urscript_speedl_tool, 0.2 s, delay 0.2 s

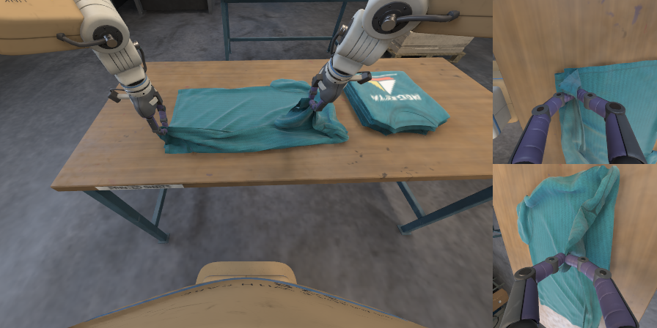R 195 338 460, -2 89 46, 2 46 -89, 0, tips 0 -22 145, 0 -8 142. L -254 397 423, 0 99 14, -3 -14 99, 0, tips 0 10 145, 0 -6 147. Base. Head 0 54. Camera 480, 0 81 58, 100 0 0

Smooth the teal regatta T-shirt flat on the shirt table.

speedl(in_tool([-0.001, 0.109, -0.085, -0.32, -0.02, 0.02]), a=5) # right
rq_move(255) # right
set_thumb([0.000, 0.000, 0.000]) # right
set_index([0.000, 0.000, 0.000]) # right
speedl(in_tool([0.008, -0.065, -0.026, 0.13, 0.00, -0.01]), a=5) # left
rq_move(255) # left
set_thumb([0.000, 0.000, 0.000]) # left
set_index([0.000, 0.000, 0.000]) # left
set_base([0.000, 0.000, 0.00])
set_head([0.00, 0.00])
